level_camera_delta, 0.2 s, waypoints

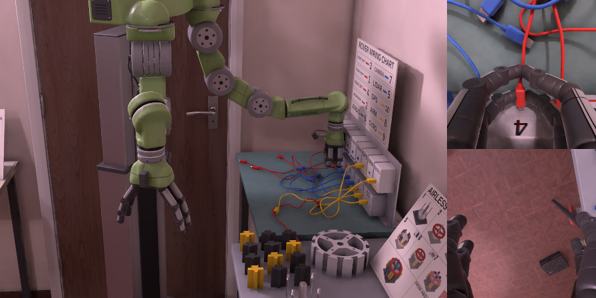R -153 621 1142, 0 100 0, 96 0 -29, 126, tips 18 -74 147, 18 74 147, -18 74 147, -18 -74 147. L 433 868 2047, -1 100 -2, -4 2 100, 0, tips 18 4 145, 18 -4 145, -18 -11 147, -18 10 147. Base. Camera 918, 0 37 93, 100 -1 0

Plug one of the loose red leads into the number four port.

R500500500 L504499500500500500500t500474481i500537471m500542469r500458469 B500500500
